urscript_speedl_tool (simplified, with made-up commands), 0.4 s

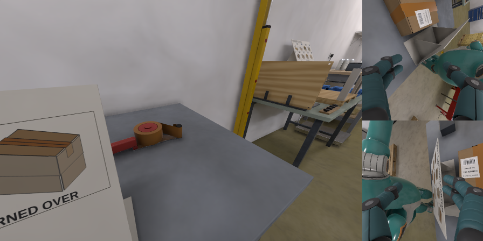R -251 -133 78, -34 69 -64, -42 50 76, 79, tips 0 -49 145, 12 48 146, -12 47 147. L -618 -5 -71, 70 68 23, 71 -70 -9, 79, tips 0 49 146, 12 -47 147, -12 -47 147. Base. Head 0 26. Camera 1071, 0 44 90, 100 0 0

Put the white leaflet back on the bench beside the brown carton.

halt
